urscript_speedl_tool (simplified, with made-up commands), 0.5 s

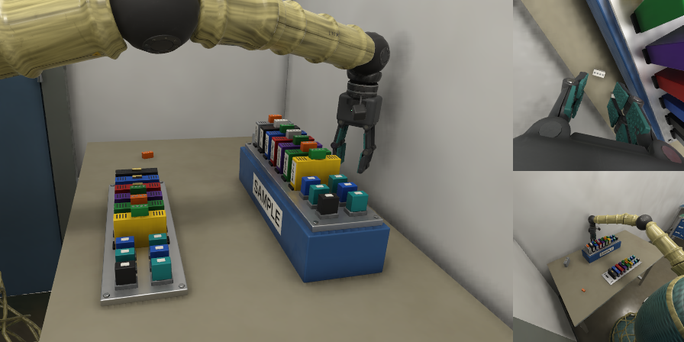R 228 321 911, -1 100 0, -86 -1 51, 46. Base. Camera 435, 2 37 93, 100 -5 0

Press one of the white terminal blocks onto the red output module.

speedl(in_tool([0.000, -0.001, 0.104, 0.01, -0.01, 0.01]), a=5)
rq_move(150)
set_base([0.000, 0.000, 0.000])
